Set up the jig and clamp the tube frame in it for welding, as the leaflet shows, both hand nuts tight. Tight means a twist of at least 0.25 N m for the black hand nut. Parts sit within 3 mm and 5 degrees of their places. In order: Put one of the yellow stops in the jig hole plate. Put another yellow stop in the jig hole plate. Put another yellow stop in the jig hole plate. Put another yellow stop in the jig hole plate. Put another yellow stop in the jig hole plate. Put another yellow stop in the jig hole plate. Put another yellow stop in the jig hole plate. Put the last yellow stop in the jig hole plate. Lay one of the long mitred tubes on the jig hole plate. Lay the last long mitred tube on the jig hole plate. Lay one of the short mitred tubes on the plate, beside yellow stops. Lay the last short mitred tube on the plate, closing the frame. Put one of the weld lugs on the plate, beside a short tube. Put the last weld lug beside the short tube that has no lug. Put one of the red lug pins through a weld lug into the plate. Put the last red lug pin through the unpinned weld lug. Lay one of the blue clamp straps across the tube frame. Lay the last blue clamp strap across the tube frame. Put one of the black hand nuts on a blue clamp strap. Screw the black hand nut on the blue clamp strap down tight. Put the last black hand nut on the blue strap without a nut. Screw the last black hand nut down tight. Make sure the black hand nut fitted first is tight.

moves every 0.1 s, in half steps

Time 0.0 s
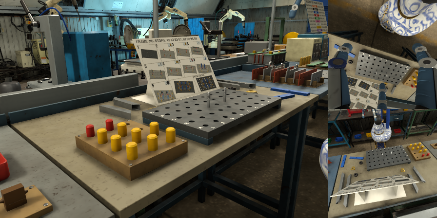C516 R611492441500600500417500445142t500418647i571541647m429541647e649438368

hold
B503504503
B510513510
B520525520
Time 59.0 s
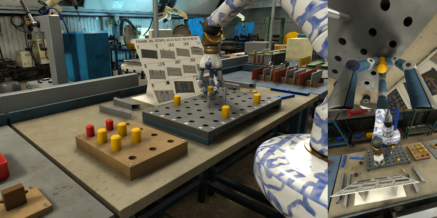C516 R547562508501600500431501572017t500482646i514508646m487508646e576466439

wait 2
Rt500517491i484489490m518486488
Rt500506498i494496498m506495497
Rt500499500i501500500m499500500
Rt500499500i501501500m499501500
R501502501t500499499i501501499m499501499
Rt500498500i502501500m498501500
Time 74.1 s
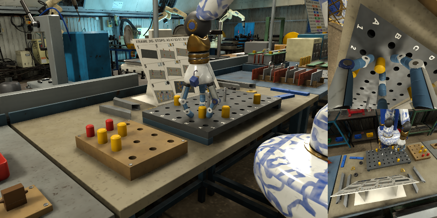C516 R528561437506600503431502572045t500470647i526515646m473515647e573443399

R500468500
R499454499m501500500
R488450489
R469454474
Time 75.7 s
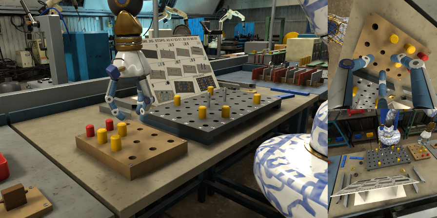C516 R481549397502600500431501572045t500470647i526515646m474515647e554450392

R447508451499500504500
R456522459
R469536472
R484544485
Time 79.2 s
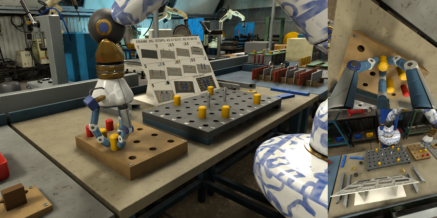C516 R472562389500600500431501572017t500483646i516510646m489507646e543458390

R500466500t500518491i477486486
R500456500i477486485m521489486
R499444499t500519490i475485484m522488485
R506442508t500520489i474484482m523487483
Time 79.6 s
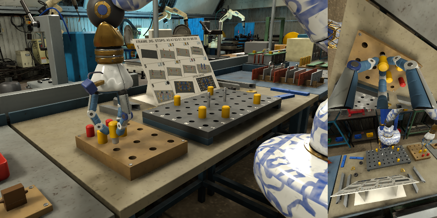C516 R472553389500600500431500572017t500483646i516510646m489507646e546455389

R520448529
R534462555m523487484
R544482576
R549496586
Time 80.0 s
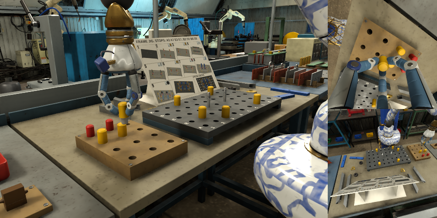C516 R478545398500600500431500572017t500483646i516510646m489507645e553451392

R553498590
R553496590
R552496591
R554498593
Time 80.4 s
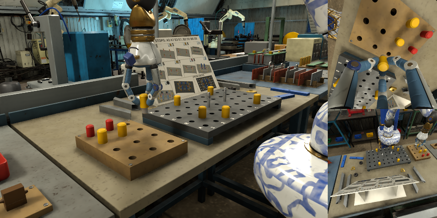C516 R489545417500600500431500572017t500483646i516510646m489507645e560448397

R554498593m523488485
R552498591
R549498588
R546500583
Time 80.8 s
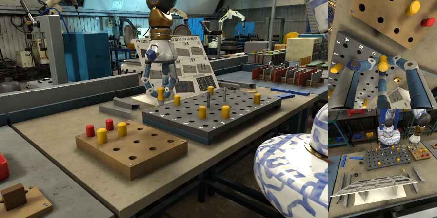C516 R500545436500600499431501572017t500484646i516510646m489507646e565447402

R544500576
R540500566
R534500558
R526510548m523489485
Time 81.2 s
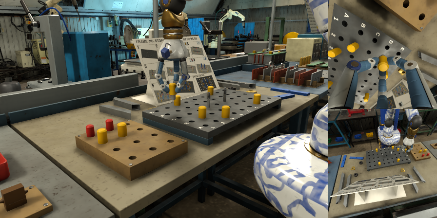C516 R508545450500600499431501572017t500484646i516510646m489507646e567447406

R519524536
R511532521
R506534508
R501530501
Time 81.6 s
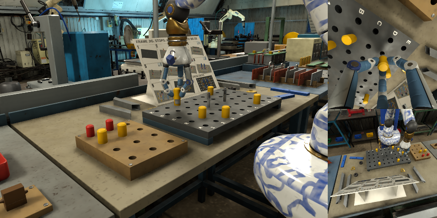C516 R511551455500600500431501572017t500484646i516510646m489507646e566449410

R500522500
R500512500
R500504500
Rt500520489m523490486
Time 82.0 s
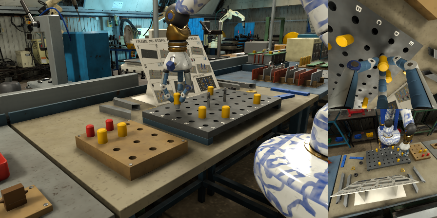C516 R511555455500600500431501572017t500484646i516510646m489507646e565450410

hold
hold
hold
R500500500
R501504501
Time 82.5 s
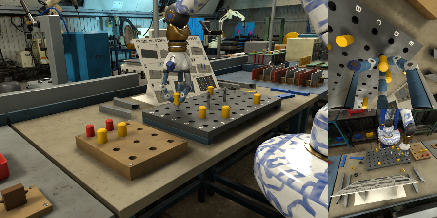C516 R511555455500600500431500572017t500484646i516511646m489507646e565450410

R503508503
R504508501
R503508500
R500510500
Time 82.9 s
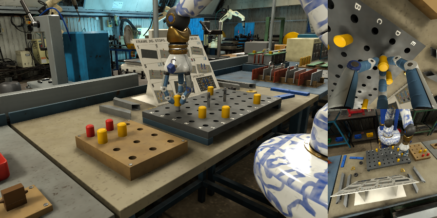C516 R512557456500600500431500572017t500484646i516511646m489507646e565450411

R500510500
R501510501i473483481m523491486
R501512501
R501512501
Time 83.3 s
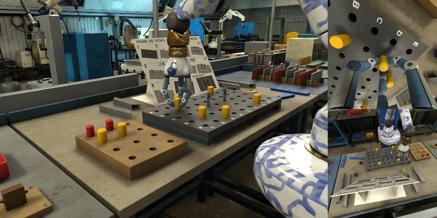C516 R512559456501600500431501572017t500484646i516511646m489507646e564451412

R500512500
R500510500
R500510500
R500508500
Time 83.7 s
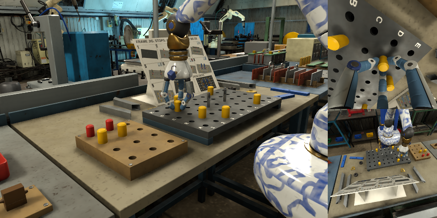C516 R512561456500600500431500572017t500484646i516511646m489507646e564452412

R500510500
R500498500
hold
hold
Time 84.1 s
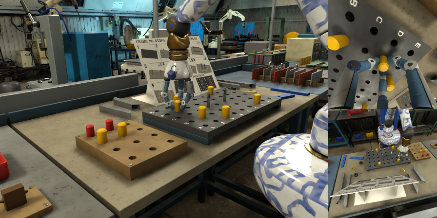C516 R512561456500600500431501572017t500484646i516511646m489508646e564452412

R500500500
hold
hold
Rt500512494i483489490m514494492
Rt500502499i497498499m503499499
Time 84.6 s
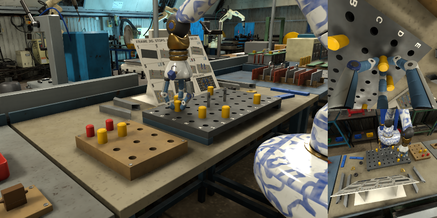C516 R512561456500600500431500572017t500484646i517511646m489508646e564452412

Rt500499500i501500500m499500500
Rt500499500i501500500m499501500
Rt500499500i501501500m499501500
Rt500498500i501501500m498501500
Rt500492500i506503500m490506500
Rt500488500i510504500m487507500
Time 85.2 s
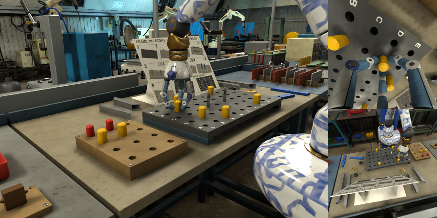C516 R512561456500600500431500572026t500479646i520513646m484510646e564452412

R501500501t500491500i507503500m490505500
Ri503501500
Rm498501500
hold
hold
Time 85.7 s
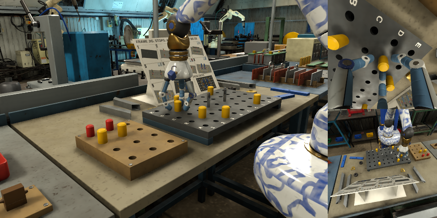C516 R512561456500600500431500572045t500470646i526516646m474515646e564452413

hold
R500496500
R500486500
R499472499
R498458496
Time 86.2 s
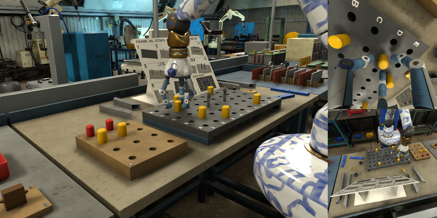C516 R512559456500600500431500572045t500470646i526516646m474515646e565451412

R491452489
R476454473
R460466455
R446482437
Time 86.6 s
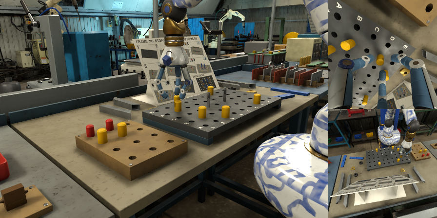C516 R507550451500600500431500572045t500470646i526516646m474515646e565449407

R440494426
R436500425
R436498425
R436498425
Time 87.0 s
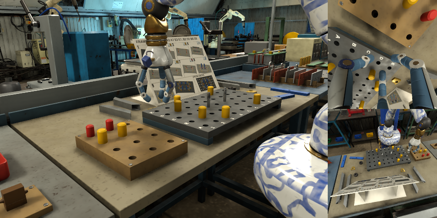C516 R494549436501600500431501572045t500470646i526516646m474515646e560450403

R436500422
R437504423
R440504426
R445502433
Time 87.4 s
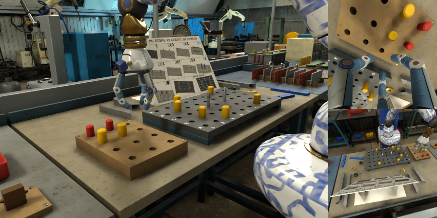C516 R481549420501600500431501572045t500470646i526516646m474515646e552453399

R452506443
R463520455
R473534470
R487542485
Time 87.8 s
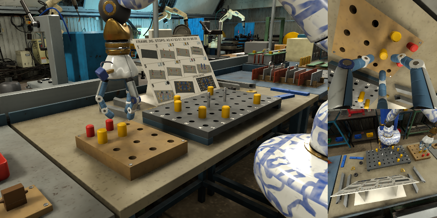C516 R473553410501600500431501572045t500470646i526516646m474515646e545457397

R496540496
R501536499
R501530501
R501522501
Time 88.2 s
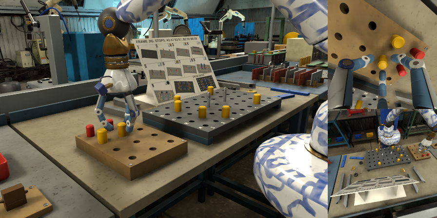C516 R472561409501600500431501572045t500470646i526516646m474515646e543459397

R500514503
hold
hold
R500500500
hold
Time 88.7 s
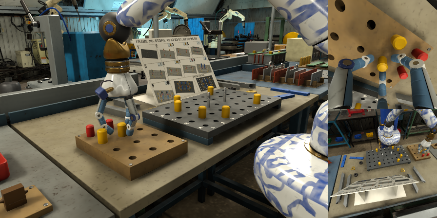C516 R472563410500600500431500572045t500470646i526516646m474515646e542460397

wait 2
Rt500504500i497498500m503498500
Ri496498500m504497500
Rt500504500i496498500
Rt500504500i496498500m504498500
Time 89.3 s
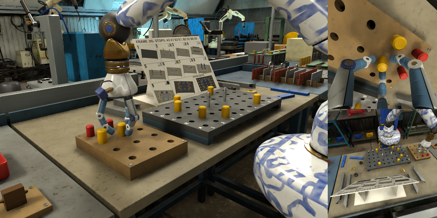C516 R472563410500600500431500572037t500474646i523514646m477513646e542460397

Rt500504500i496497500m504498500
Rt500504500i496497500m504498500
Rt500504500i496497500m504498500
Rt500504500i496498500m504498500
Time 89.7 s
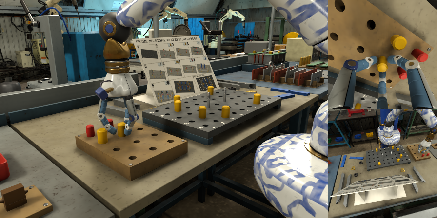C516 R472563410500600500431500572027t500479646i519511646m482511647e542460397

Rt500504500i496498500m504498500
Rt500502500i496498500m504497500
Rt500499500i500499500m504497500
Rt500506497i492495496m507496496
Rt500514494i483490490m516491490
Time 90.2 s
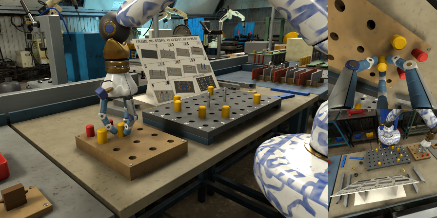C516 R472563410500600500431500572021t500480646i516509647m485508647e542460397

Rt500516492i480489488m518490488
Rt500515493m517490490
Ri482489489
Rm516490490
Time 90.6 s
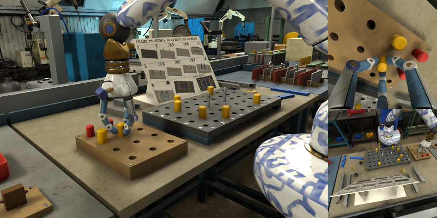C516 R472563410500600500431500572018t500482646i515509646m487508646e542460397

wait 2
R500490500
R500480500
R500468500
R500460500
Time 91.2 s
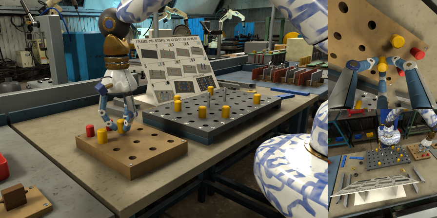C516 R472560410500600500431500572018t500482646i515509646m487508646e543459397

R499450501t500516492i480487487m519489488
R500440500t500518491i478485485m521488486
R501430501t500520489i475484483m523486484
R507426504
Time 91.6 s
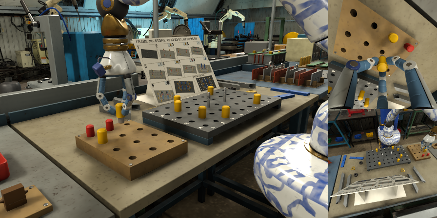C516 R472548410500600500431500572018t500482646i515509646m487508646e547456396

R531442523
R557464544i476484483
R576484556
R582496559
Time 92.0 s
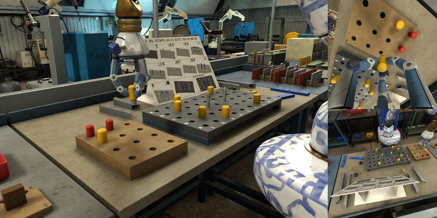C516 R482539417500600500431500572017t500482646i515509646m487508646e556450396

R580500560
R579498562
R581496563
R582498562
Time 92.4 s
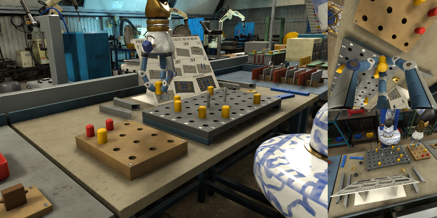C516 R499539430500600500431500572017t500482646i515509646m487508646e567445397

R582500562
R583500560
R582498559
R582496559
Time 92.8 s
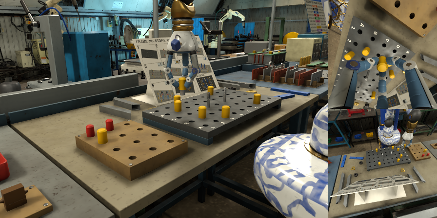C516 R516540442500600500431500572017t500482646i515509646m487508645e575442397

R580496557
R579498559
R580498560i476483483m522487485
R580498560
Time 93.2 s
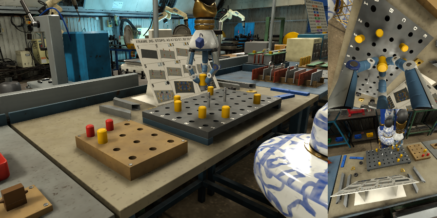C516 R533539455500600500431500572017t500482646i515509646m487507645e581441398

R580498560
R580498560
R582498562
R582498562
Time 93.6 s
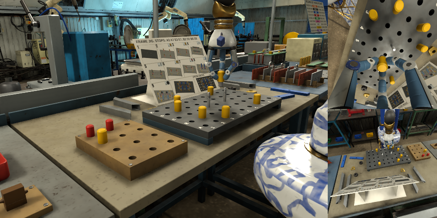C516 R550539467500600499431500572017t500482646i515509646m487507645e584441401

R583498563
R583500563
R580500560i477482483
R576498559
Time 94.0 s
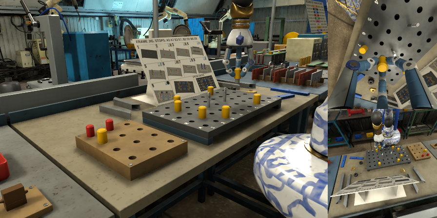C516 R567539480500600499431501572017t500482646i515508646m487507645e586443407

R570500551
R563506544
R547522532
R529540521
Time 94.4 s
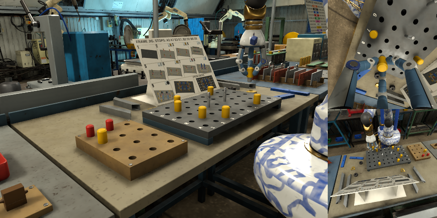C516 R580541489500600499431501572017t500482646i515508646m487507645e588445414

R513548509
R503546503
R500538500
R500534500
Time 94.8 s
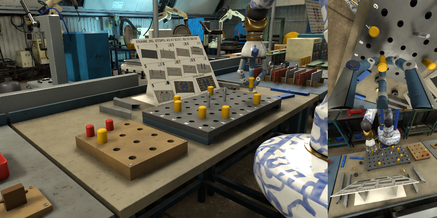C516 R582551490500600499431501572017t500482646i515508646m487507645e588447418

R501526499
R501518499
hold
hold
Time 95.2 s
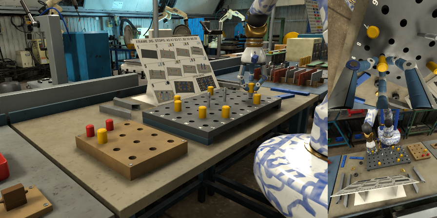C516 R582555490500600500431500572017t500482646i515508646m488507645e587448420

hold
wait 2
R500502500
R500504500
R501508501t501521489i476482482m521487486
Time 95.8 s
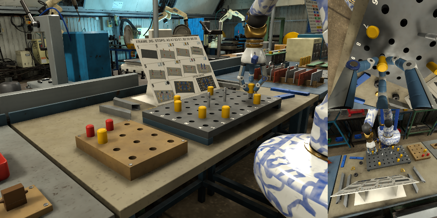C516 R582556491500600500431500572017t500482646i515508646m488507645e587449420

R501508501
R500510500
R500508500
R501510499
